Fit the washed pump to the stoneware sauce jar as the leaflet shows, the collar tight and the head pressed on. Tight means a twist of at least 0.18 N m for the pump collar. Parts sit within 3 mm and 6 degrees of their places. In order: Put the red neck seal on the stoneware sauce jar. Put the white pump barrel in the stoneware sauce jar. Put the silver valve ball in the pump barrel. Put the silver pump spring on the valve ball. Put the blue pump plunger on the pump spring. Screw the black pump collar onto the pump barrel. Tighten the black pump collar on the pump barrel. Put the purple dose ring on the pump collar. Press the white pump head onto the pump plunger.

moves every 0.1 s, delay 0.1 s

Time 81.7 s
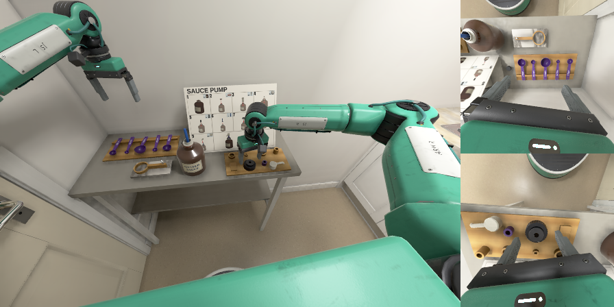C546 R523626361499600500406499465075e612559332 L405568382500600500400500509110e375537297

R501506498
R501509499
R501511499
R500512499
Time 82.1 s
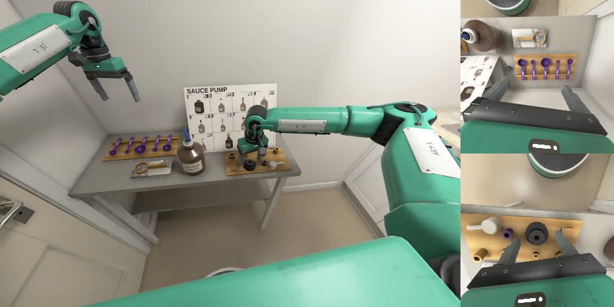C546 R524629361500600500406499465075e612560332 L405568382500600500400500509110e375537297

R500512499
R501510499
R501507499501501499500
R501503499
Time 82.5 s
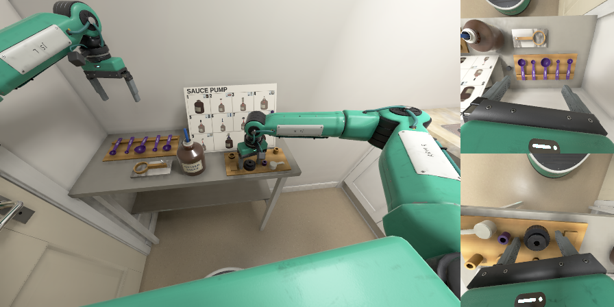C546 R524634360500600500406500465075e612562332 L405568382500600500400500509110e375537297

R500500499500500500500
hold
hold
R500499499500500500495
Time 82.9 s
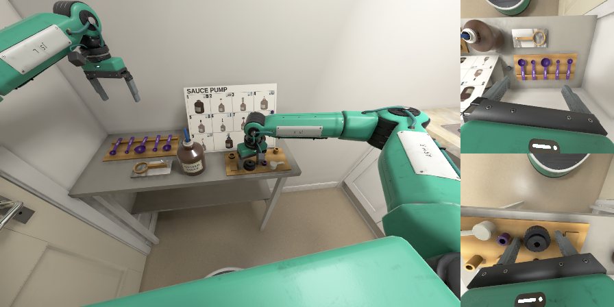C546 R524635360500600500406500466075e611563333 L405568382500600500400500509110e375537297

hold
R500499499500500500495
hold
R501499499501500500495
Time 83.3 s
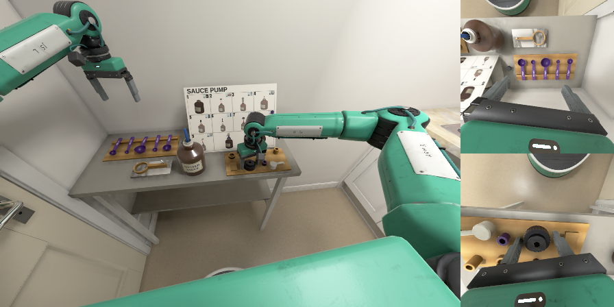C546 R524635360500600500406500466065e611563333 L405568382500600500400500509110e375537297

hold
R500499499500500500495
hold
R500499499500500500495
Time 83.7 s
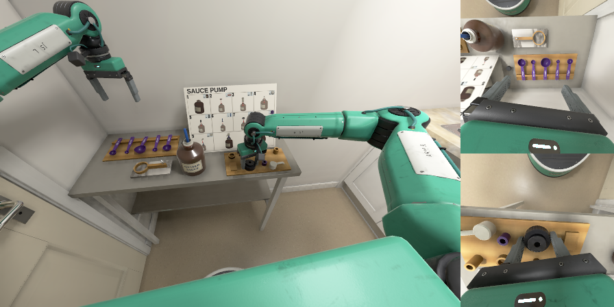C546 R524635361500600500406500466055e611563333 L405568382500600500400500509110e375537297

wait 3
R500499499500500500495
hold
hold
R501493499
R501485499e499490501
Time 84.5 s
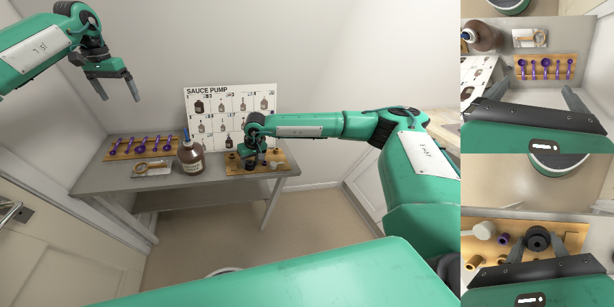C546 R524634360500600500406500466054e611563333 L405568382500600500400500509110e375537297

R500477499
R497471499500499500500
R491468500500497500500
R484467500500495500500
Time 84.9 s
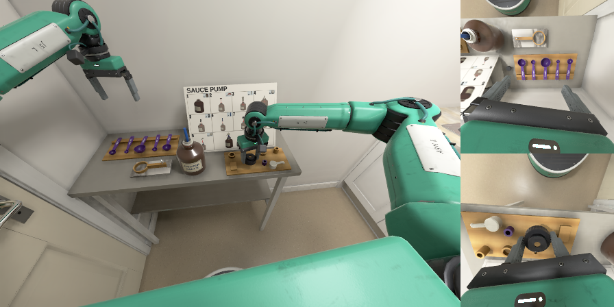C546 R523623361500600500406500465054e612557332 L405567382500600500400500509110e375536297

R478468499500493500500
R475468499500491500500
R474469500500491500500
R475471500500492500500
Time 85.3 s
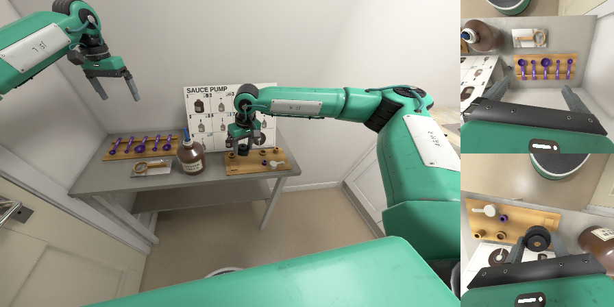C546 R513609361500600500411500454054e605551336 L405567382500600500400500509110e375536297

R475470501500492500500
R475470500500492500500
R475469500500491500500e475483506
R476469500500491500500
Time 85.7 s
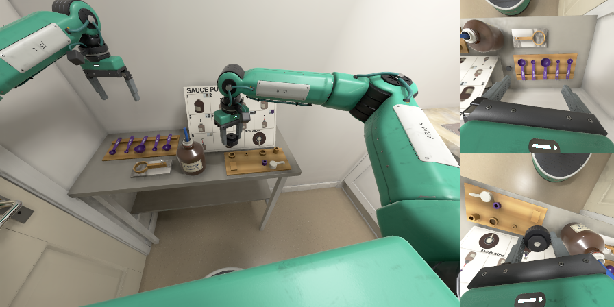C546 R503598361500600500417500445054e594545339 L405567382500600500400500509110e375536297

R476469500500492501500
R475471501501492501500
R474473502501492500500
R472475501500491500500
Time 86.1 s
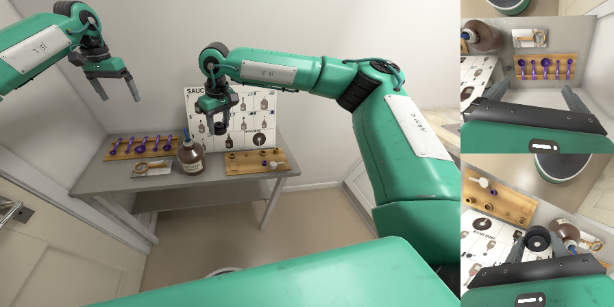C546 R492586362500600500425500434054e583539341 L405568382500600500400500509110e375537297

R468482499500491500500
R465487499500491500500
R464492499501491500500
R464495499501492501500
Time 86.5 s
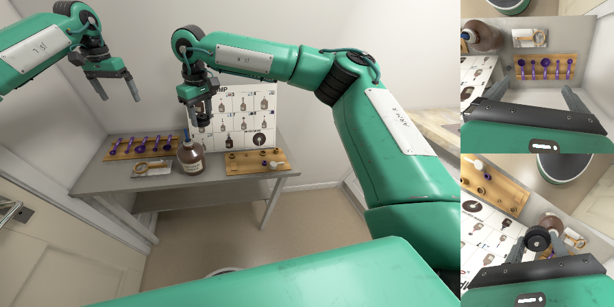C546 R476577363500600499435500424054e568535342 L405568382500600500400500509110e375537297

R469502499500494501500
R476508498500495500500
R485512498
R492511498
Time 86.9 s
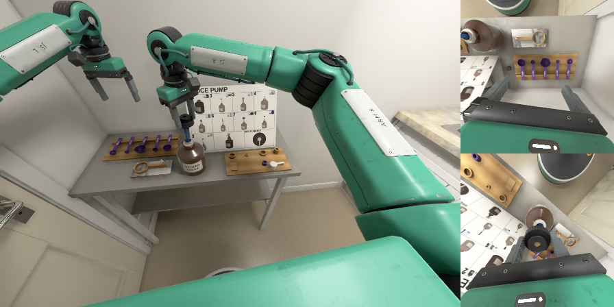C546 R464578363500600499442500418054e555536342 L405568382500600500400500509110e375537297

R498507499
hold
hold
hold
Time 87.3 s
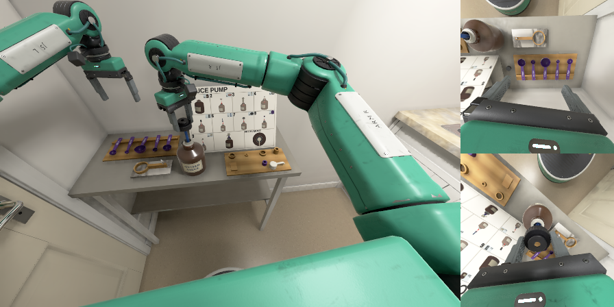C546 R462582362500600500443500418054e552537342 L405568382500600500400500509110e375537297

hold
hold
R502499499
R503499499
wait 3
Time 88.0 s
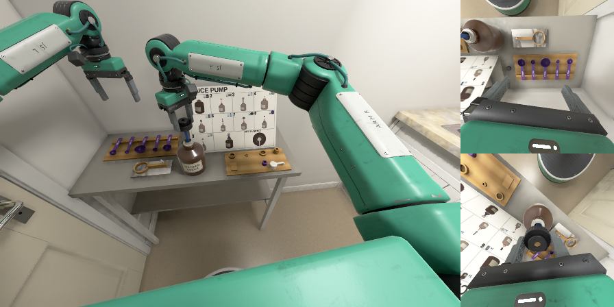C546 R462582363500600500443500418054e553537342 L405568382500600500400500509110e375537297

R501501498e498500500
R501504498
R502506498
R502509498
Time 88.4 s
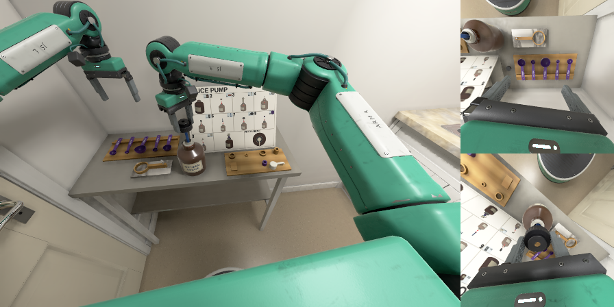C546 R462583362500600500443500418054e553537342 L405568382500600500400500509110e375537297

R501509498
R501509498
R501507499
R502505499
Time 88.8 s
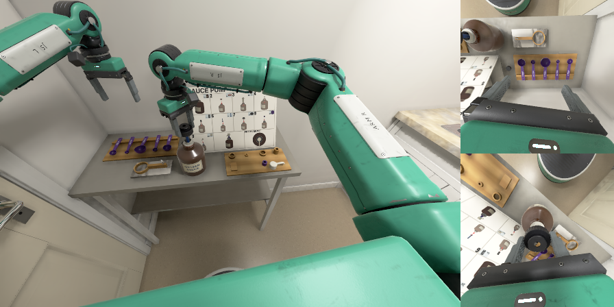C546 R462588362500600500443500418054e553539343 L405568382500600500400500509110e375537297

hold
R501500499
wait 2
R501500500
R501501500
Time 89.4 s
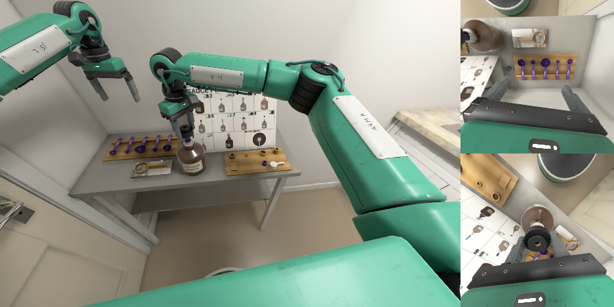C546 R462589362500600500443500418054e553540343 L405568382500600500400500509110e375537297

R501501500
hold
hold
hold
